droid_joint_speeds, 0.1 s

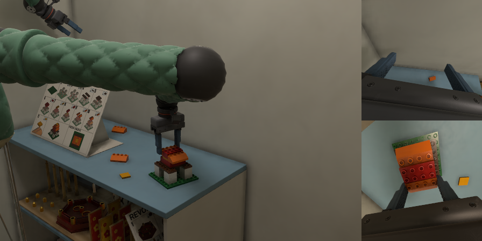R joints 90 69 -111 125 -103 73 -20, 588 -354 100, 0 0 -100, -98 21 0, 63. L joints 152 -14 146 130 114 52 67, 705 380 440, 75 -18 -64, -8 -98 18, 110. Torso joints 692. Base. Camera -312 -1281 643, 68 66 -32, 69 -72 -1

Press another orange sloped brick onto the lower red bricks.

[-0.03, -0.01, -0.01, -0.01, -0.02, -0.02, 0.01, 0.52, 0.00, 0.00, 0.00, 0.00, 0.00, 0.00, 0.00, 0.00, 0.000, 0.000, 0.000, 0.00]
